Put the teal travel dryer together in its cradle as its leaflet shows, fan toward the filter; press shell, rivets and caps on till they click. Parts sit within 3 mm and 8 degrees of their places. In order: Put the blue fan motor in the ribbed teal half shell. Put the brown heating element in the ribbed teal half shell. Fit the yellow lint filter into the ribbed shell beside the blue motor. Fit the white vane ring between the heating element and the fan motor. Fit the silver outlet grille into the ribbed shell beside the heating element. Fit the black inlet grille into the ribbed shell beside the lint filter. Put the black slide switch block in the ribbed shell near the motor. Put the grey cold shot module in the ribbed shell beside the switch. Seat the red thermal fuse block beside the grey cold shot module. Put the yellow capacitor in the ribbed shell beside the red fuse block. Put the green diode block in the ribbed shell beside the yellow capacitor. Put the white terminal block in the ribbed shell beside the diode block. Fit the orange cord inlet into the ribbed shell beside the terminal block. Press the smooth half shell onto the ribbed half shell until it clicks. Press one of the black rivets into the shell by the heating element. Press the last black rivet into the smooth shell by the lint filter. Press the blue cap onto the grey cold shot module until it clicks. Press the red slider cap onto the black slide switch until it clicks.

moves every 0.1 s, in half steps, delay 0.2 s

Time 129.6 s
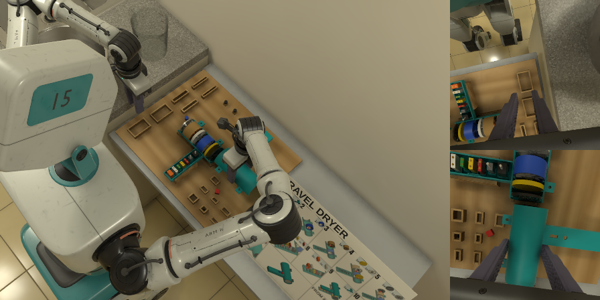C562 R533805390500600500574499567066e540710321 L453783431500600500436500577028e387714466

R486490512500534500500
R490494510500536500500
R493498507500536500500e489486513
R493498507500536500500
R490496510502538499500
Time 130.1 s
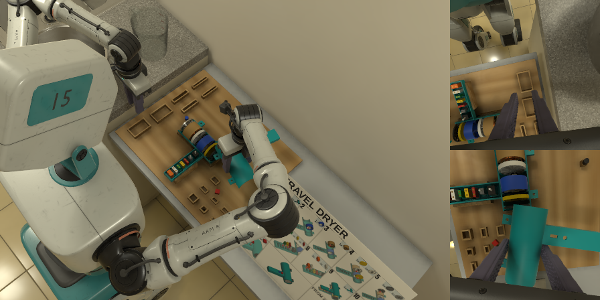C562 R530799393500600500590500544065e538705323 L453783431500600500436500577028e387714466

R491498509502538499500
R491498509500536500500
R491498509500536500500
R491500509500536500500
R491500509500536500500
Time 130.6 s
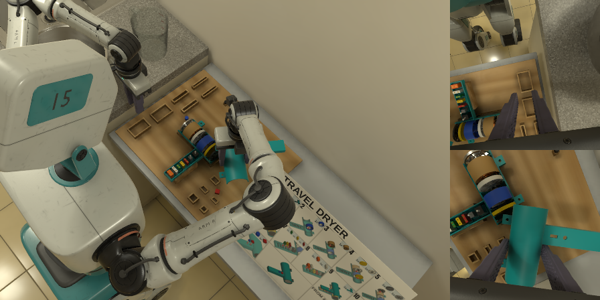C562 R527798395500600500600500510065e535702326 L453783431500600500436500577028e387714466

R490498510500536500500
R491498509502536499500
R491500509502536499500
R490500507500536500500e486488515
R491500509500538500500e488492514
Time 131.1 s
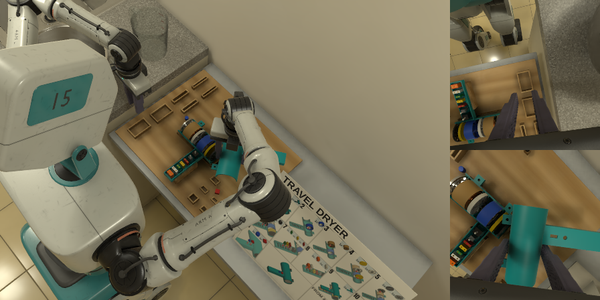C562 R525798397501600500597499475065e533700329 L453783431500600500436500577028e387714466

R491500509500538500500e499506508
R490500510500536500500e500508507
R491500509500536500500
R490500507500536500500
R490500507500536500500
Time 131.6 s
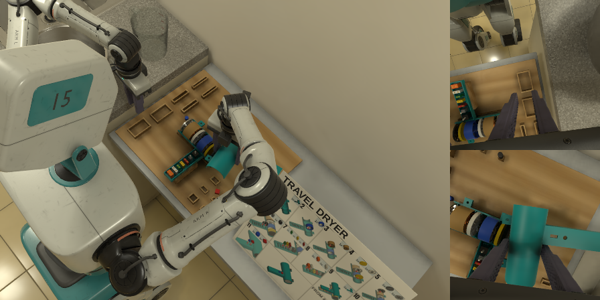C562 R522798400500600499582499442065e531699332 L453783431500600500436500577028e387714466

R491500509500536500500
R491500509500538500500
R490498510500538500500
R490498510500536500500e499504508
R491500509500536500500e502508506
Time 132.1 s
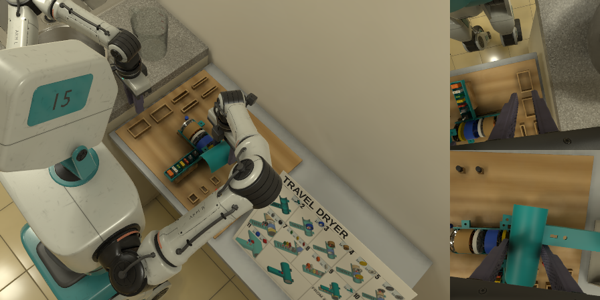C562 R520798402500600499556499417065e528698335 L453783431500600500436500577028e387714466

R493502507500536500500
R491500509500536500500
R489498508499536498500
R491500509499538498500
R491500509500538500500
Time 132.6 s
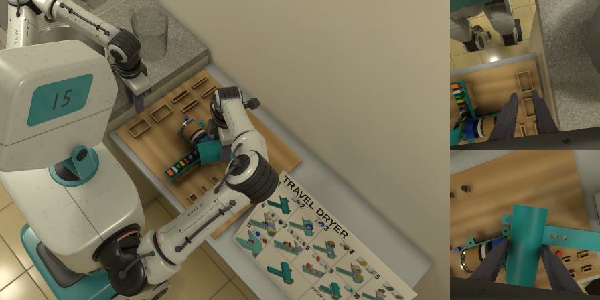C562 R517798404500600499524499403065e527698338 L453783431500600500436500577028e387714466

R491500509500536500500e501506504
R491500509500536500500e503508505
R491500509500536500500e496502508
R489500508500536500500
R489500508500536500500
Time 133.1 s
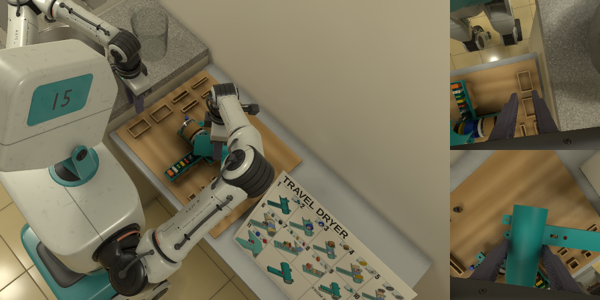C562 R515798407500600499488499401065e525698341 L453783431500600500436500577028e387714466

R491498509500536500500
R491498509500538500500
R491500509500538500500e499506506
R491500509500536500500e503508505
R491502509500536500500
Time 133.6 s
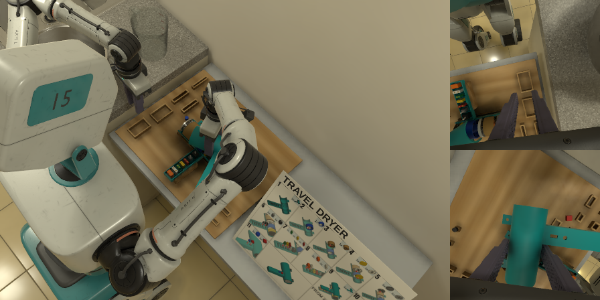C562 R512798409499600499454499411065e521696344 L453783431500600500436500577028e387714466

R490500510500536500500
R486500512500534500500
R471502525500522500500
R458508537500508500500
R463516534500502500500
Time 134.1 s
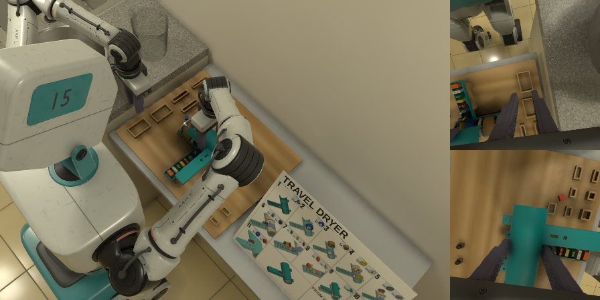C562 R509798412499600499428499431065e519697346 L453783431500600500436500577028e387714466

R477518523
R490512510
R497504502
hold
hold
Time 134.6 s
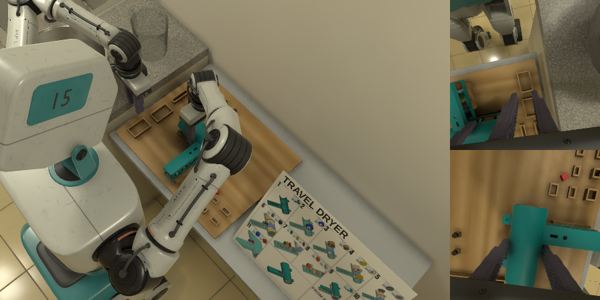C562 R502802419499600499426499432065e514700354 L453783431500600500436500577028e387714466

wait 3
R501502502
R501506502
R501510502498502501500
R500510503
R500512500500500500500
R499512498
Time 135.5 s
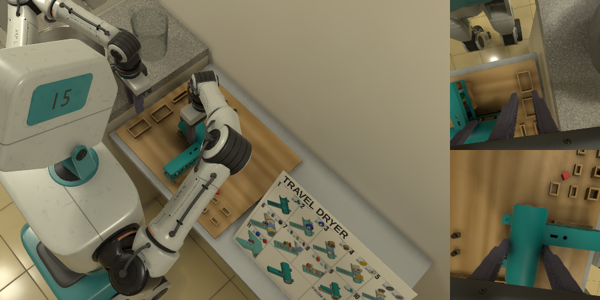C562 R502803419498600499426498433065e514701354 L453783431500600500436500577028e387714466

R499510498
R500510500
R500510500
R500510500
R500510500
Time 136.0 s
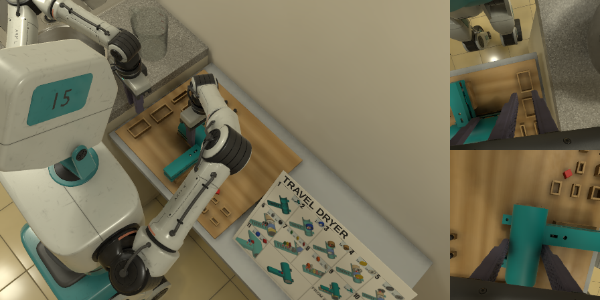C562 R502806419499600499426498433065e514703355 L453783431500600500436500577028e387714466

R500510500
R498508501
R500504500
R500506500
hold
R500506500
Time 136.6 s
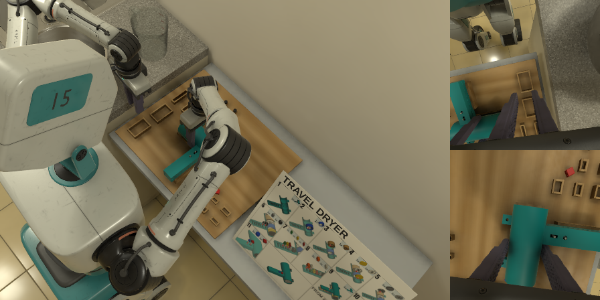C562 R502808419499600499426498433065e514704356 L453783431500600500436500577028e387714466

hold
hold
R500500500
hold
hold
hold
R500500500500500500514 L500500500500500500503
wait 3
L500500500500500500495
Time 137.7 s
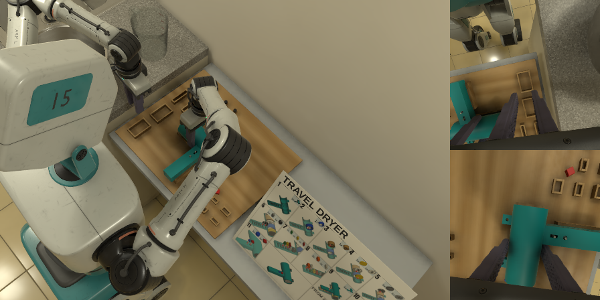C562 R502809419498600499426498433069e514704356 L453783431500600500436500577028e387714466

hold
hold
hold
R500498500
R500480500
R502458499
